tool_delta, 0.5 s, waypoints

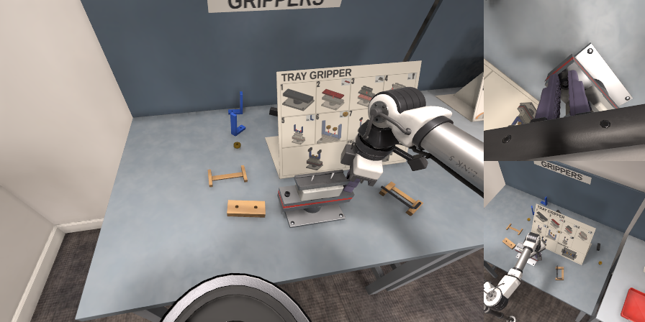R 268 443 327, 0 100 0, -33 0 -94, 12. Base. Camera 527, 0 74 68, 100 0 0

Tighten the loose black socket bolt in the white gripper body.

R500500500500500500515 B500500500
